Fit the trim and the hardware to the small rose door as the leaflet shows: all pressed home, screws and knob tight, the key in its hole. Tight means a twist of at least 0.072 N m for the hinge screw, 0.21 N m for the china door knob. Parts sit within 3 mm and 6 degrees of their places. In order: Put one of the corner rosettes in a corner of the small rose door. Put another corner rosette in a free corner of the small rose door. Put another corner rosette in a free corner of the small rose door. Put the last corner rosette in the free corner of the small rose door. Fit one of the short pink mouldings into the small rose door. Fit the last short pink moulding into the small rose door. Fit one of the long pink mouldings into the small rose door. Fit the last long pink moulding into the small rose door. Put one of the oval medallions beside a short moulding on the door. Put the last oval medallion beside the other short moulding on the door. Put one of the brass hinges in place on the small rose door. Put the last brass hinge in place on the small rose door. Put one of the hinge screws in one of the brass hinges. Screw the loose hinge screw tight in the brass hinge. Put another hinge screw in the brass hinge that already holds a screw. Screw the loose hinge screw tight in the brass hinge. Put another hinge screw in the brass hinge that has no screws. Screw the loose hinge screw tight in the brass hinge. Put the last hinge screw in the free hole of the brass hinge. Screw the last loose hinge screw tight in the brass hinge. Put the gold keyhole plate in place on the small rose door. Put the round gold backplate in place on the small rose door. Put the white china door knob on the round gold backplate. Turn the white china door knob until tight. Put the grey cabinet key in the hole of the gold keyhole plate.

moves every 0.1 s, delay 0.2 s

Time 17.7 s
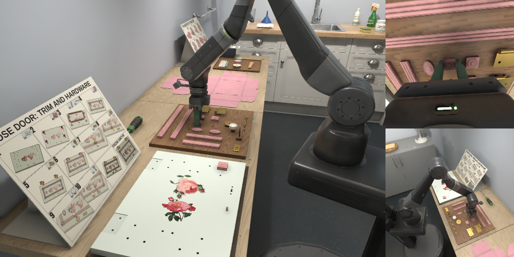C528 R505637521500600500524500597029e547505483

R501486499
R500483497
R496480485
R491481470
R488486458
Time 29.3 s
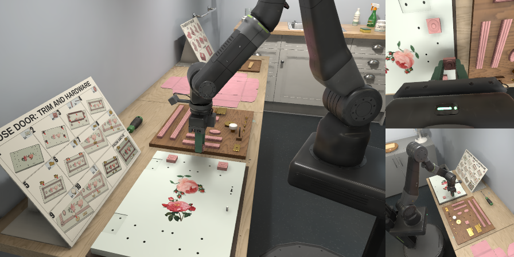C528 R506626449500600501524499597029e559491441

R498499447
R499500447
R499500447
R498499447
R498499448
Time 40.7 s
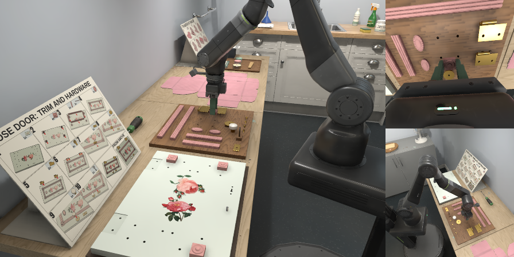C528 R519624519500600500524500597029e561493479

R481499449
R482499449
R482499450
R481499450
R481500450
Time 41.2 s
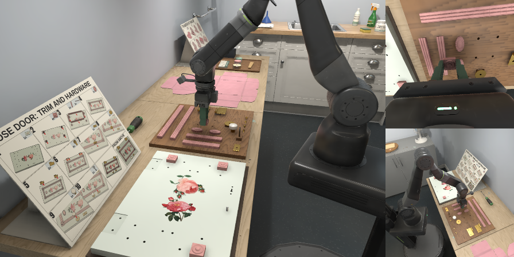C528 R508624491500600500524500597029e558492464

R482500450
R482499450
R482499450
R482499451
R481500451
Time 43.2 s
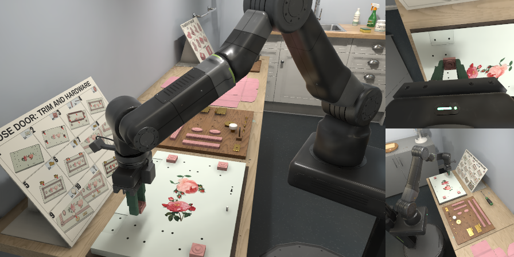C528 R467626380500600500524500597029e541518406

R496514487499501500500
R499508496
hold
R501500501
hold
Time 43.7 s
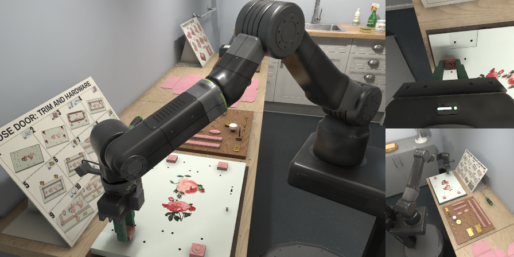C528 R464632372500600499525500597029e538525402

hold
hold
hold
R502499502
hold
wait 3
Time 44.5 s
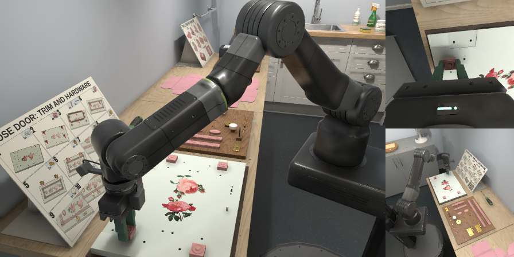C528 R464632373500600500525500597029e538525402

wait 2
R500501500501499500500
R500503500
R501505500
R501505501500500501500
R501506501
R501506500
R501504500
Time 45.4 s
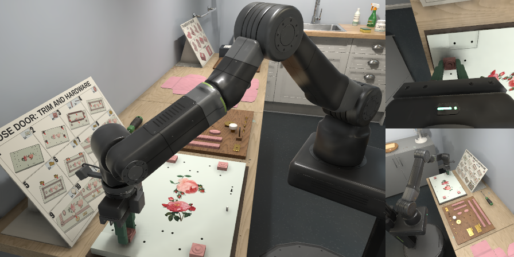C528 R464635373500600501524499597029e537527401

hold
hold
R501501501500500500515
R501500501500500500508
R501499501
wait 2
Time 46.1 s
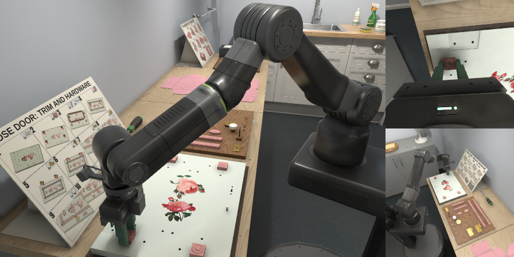C528 R464635373500600500524500597029e537527401

R501498500
R501490500
R502482503
R508480518
R515483535500500500492
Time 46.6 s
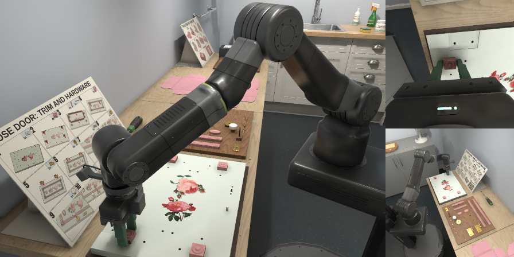C528 R464633373500600500524500597037e538524402

R519488545
R522495549
R523498551
R522499551
R522499551
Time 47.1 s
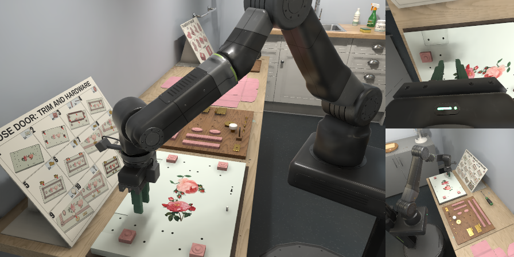C528 R473627394499600500524500597029e544509415

R523499551
R523499550
R522499550
R522499551
R522499551
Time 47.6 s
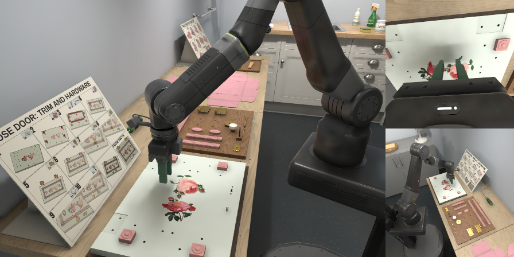C528 R484627422499600500524501597029e549500430

R523500551
R523500551
R522499551
R522500550
R522502550
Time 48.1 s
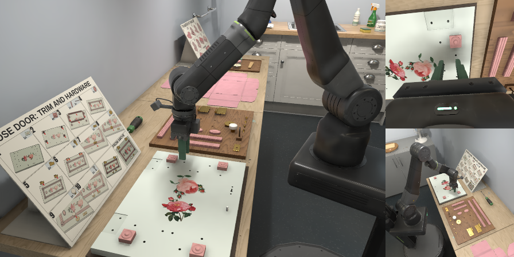C528 R496627451499600500524501597029e553494444

R522504548
R518508541
R514512530
R508511517
R504507506
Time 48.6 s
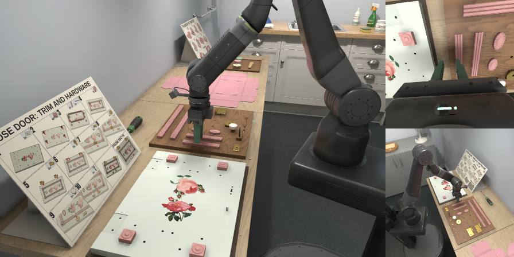C528 R506630476500600499524501597029e553494457

R501503501
hold
hold
hold
hold
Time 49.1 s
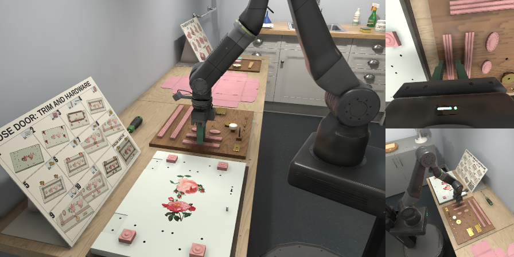C528 R508633479500600500524500597029e552495458

hold
R501499499
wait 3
R501505500
R502510500
R502510500
R501507500
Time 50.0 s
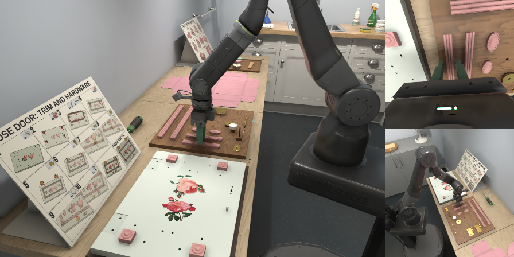C528 R508634479500600500524500597029e550497458

hold
R501501500
R501500500500500500471
hold
hold
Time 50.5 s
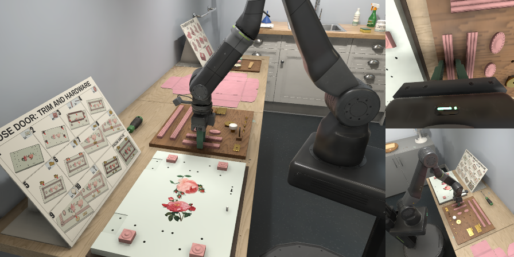C528 R508637479500600500524500597029e548498458

hold
R501499500
hold
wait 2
R501496500
R501492500
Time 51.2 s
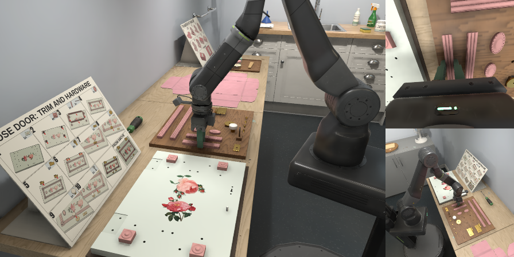C528 R508637479500600500524500597019e548498458

R501487500
R501483498
R500477489
R498475478
R497482467
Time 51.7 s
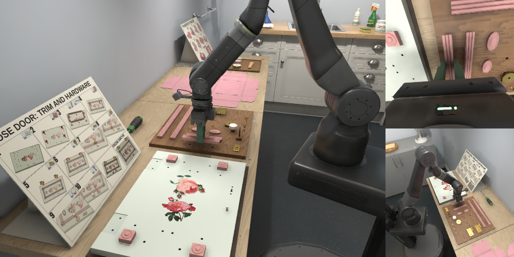C528 R507629477500600500524500597019e555493456

R495492458
R495499455
R495503456
R496509465
R497513475
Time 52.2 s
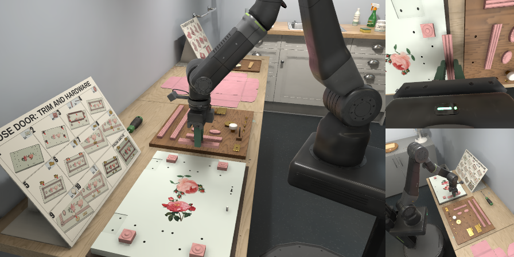C528 R505625455500600501524499597019e558491444

R499511487
R501507496
hold
hold
hold
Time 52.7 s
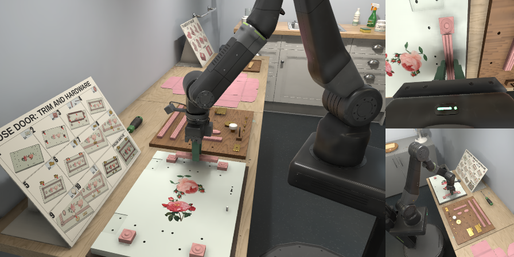C528 R504630448500600500524500597019e554494440

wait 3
R500501501500501501500
R500502501500501503500
R501503501501500503500
R501502500
R502501500500500501500
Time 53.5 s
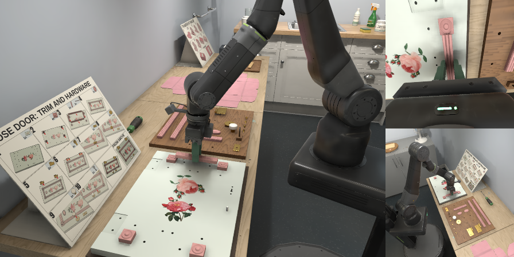C528 R504631448497600501525500597019e554494440

R503501500
R502501500500500499500
R501503500499500498500
R501505501499500498500
R501505501500500498500
